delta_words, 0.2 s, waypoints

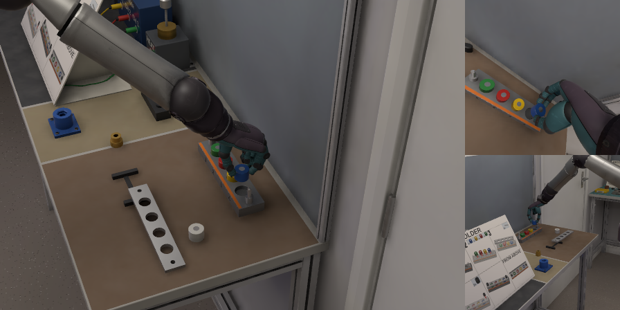R 30 939 1094, 0 100 0, 92 0 39, 23, tips 15 27 124, 24 65 125, 6 65 125, -10 43 56, -22 42 51. Base. Camera 1021, 1 64 77, 100 -1 0

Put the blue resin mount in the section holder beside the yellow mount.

R right 2 down 36 tipaway 0 close 14t501513496i499493498m500493498r500500500l500500500 B500500500
